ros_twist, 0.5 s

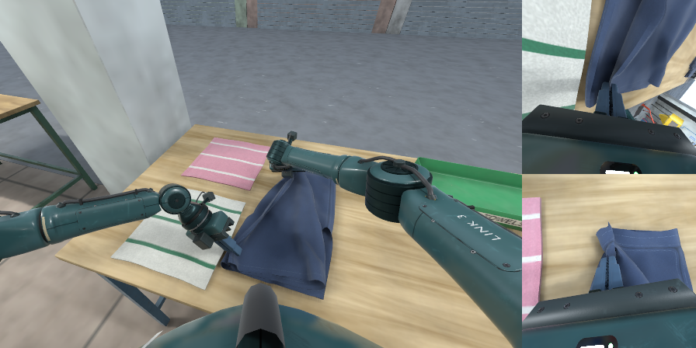R 692 -118 838, 55 -31 -78, -23 -95 22, 3. L 380 66 834, -17 -60 -78, -19 -76 62, 3. Base. Head 0 42. Camera 113 0 1343, 74 0 -67, 0 -100 0

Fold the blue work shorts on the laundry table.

right_twist: {linear: {x: 0.002, y: 0.007, z: -0.005}, angular: {x: -0.01, y: -0.01, z: 0.00}}
right_gripper: {position: 0.002}
left_twist: {linear: {x: 0.003, y: 0.008, z: -0.007}, angular: {x: 0.00, y: 0.00, z: 0.00}}
left_gripper: {position: 0.001}
cmd_vel: {linear: {x: 0.000, y: 0.000}, angular: {z: 0.000}}
head: {pan: 0.00, tilt: 0.00}
